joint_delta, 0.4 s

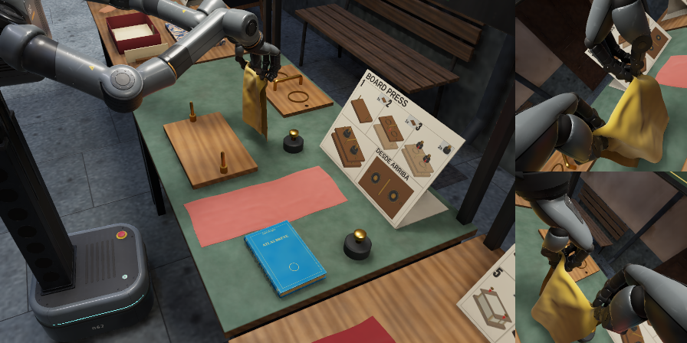R joints 53 37 -35 77 56 -68 3, 729 -155 273, 0 0 -100, 85 52 0, 0, tips 17 46 121, 24 57 124, 6 57 124, -13 51 121. L joints 69 23 -66 71 44 -61 51, 714 -36 238, 0 0 -100, -97 25 0, 0, tips 16 -44 121, 24 -56 125, 6 -55 124, -13 -50 121. Torso joints 782. Base. Camera 377 -1290 899, 21 73 -65, 96 -29 -1

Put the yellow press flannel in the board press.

R436527490569482524526501t505526486i498480491m500491496r500500500 L458505482540451508542500t505473486i498521490m500511495r500500500 B500500500
